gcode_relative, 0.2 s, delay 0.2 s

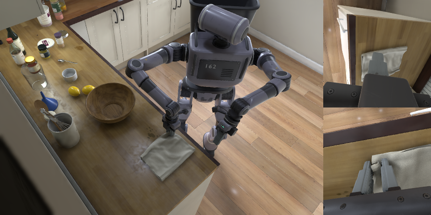R 448 -246 16, 1 0 -100, 70 71 1, 20. L 587 -29 174, 32 -33 -89, 59 -66 46, 0. Camera 1218 -272 1193, -62 -2 -78, -7 100 2

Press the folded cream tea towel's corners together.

T1 G91 G1 X0.6 Y0.0 Z0.0
